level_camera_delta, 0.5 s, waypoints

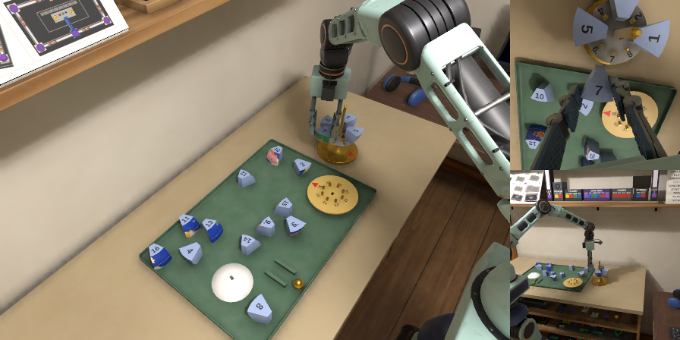R 177 655 801, -1 100 0, 97 1 -23, 43. Base. Camera 791, -2 72 70, 100 3 0

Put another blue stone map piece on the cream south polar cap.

R534500512501499499490 B500500500
